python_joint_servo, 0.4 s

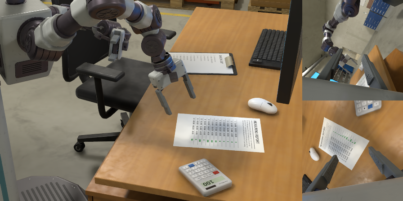R joints -16 130 2 128 -51 -3 49, 424 -457 140, 31 -23 -92, -95 -8 -30, 90. L joints 63 29 -80 104 -16 51 -18, 352 -104 205, -55 -82 17, -20 -7 -98, 56. Torso joints 569. Camera -318 -1574 913, 43 76 -50, 87 -49 0
right.servo_j([-0.279, 2.274, 0.032, 2.235, -0.892, -0.056, 0.858])
right.gripper.move(0.090)
left.servo_j([1.101, 0.513, -1.388, 1.809, -0.277, 0.886, -0.311])
left.gripper.move(0.056)
torso.move(0.569)

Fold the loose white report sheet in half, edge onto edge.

right.servo_j([-0.388, 2.299, 0.067, 2.275, -0.860, -0.202, 0.656])
left.servo_j([0.830, 0.546, -1.219, 1.840, -0.203, 0.792, 0.124])
